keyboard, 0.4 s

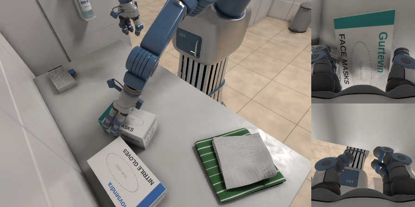R -132 344 752, 5 100 -4, -74 7 67, 35, tips 0 -30 116, 15 28 118, -15 28 117. L -149 458 353, -43 90 -9, 40 28 87, 115, tips 0 72 116, 15 -71 117, -15 -71 117. Camera 537, -6 75 66, 100 8 0

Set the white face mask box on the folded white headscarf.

L> d10 f7 w11 i2 e1 l2
